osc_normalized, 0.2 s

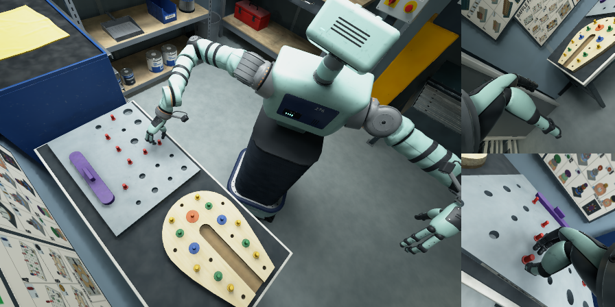R 330 -509 53, 0 0 -100, 89 -45 0, 28, tips 13 19 104, 18 60 105, 3 60 105. L 459 305 323, 0 0 -100, -91 42 0, 81, tips 13 10 103, 18 -89 104, 3 -90 105. Base. Camera 743 -134 794, -54 -8 -84, -34 93 13

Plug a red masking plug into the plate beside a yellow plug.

[0.002, 0.008, -0.042, 0.000, 0.000, 0.000, 0.30, 0.000, 0.000, 0.000, 0.000, 0.000, 0.000, 0.000, 0.000, 0.000, 0.000, 0.000, 0.000, 0.000, 0.000, 0.000, -1.00, 0.000, 0.000, 0.000, 0.000, 0.000, 0.000, 0.000, 0.000, 0.000, 0.000, 0.000, 0.000]
